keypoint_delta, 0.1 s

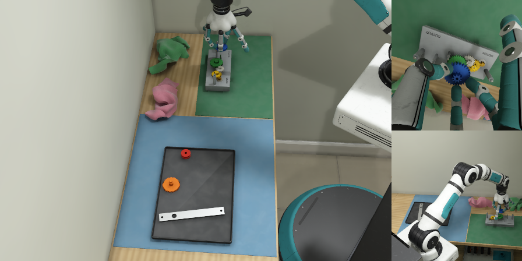R 59 1165 1352, 0 100 -1, -63 -1 -78, 28, tips 0 -23 147, 93 -30 144, 13 19 147, -13 17 147, -99 -33 140. Camera 1307, -2 78 63, 100 3 0

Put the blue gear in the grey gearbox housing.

R501511518490500490508500513t500512494i500500500m494491495r506493496l500500500
